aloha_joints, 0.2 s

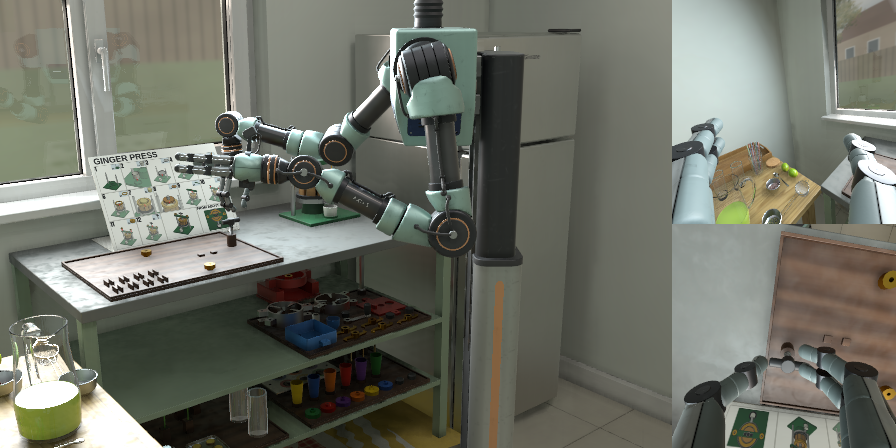R joints 34 18 70 16 -108 -57, 568 -371 136, -5 2 -100, 62 78 -1, 33, tips 0 -26 145, 12 24 146, -12 24 147. L joints -14 8 132 -4 -23 91, 548 250 373, 100 -2 8, -1 -98 -18, 126, tips 0 75 145, 12 -74 147, -12 -74 147. Torso joints 852. Base. Camera 193 1770 650, 4 -97 -26, -100 -4 -1
[-0.253, 0.141, 2.305, -0.062, -0.395, 1.586, 1.00, 0.000, 0.075, 0.145, 0.012, -0.074, 0.147, -0.012, -0.074, 0.147, 0.598, 0.308, 1.228, 0.277, -1.886, -0.998, 0.26, 0.000, -0.026, 0.145, 0.012, 0.024, 0.146, -0.012, 0.024, 0.147, 0.852, 0.000, 0.000, 0.000]

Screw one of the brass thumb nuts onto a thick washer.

[-0.253, 0.142, 2.305, -0.061, -0.394, 1.586, 1.00, 0.000, 0.075, 0.145, 0.012, -0.074, 0.147, -0.012, -0.074, 0.147, 0.611, 0.181, 1.193, 0.169, -1.848, -1.121, 0.25, 0.000, -0.026, 0.145, 0.012, 0.024, 0.146, -0.012, 0.024, 0.147, 0.852, 0.000, 0.000, 0.000]
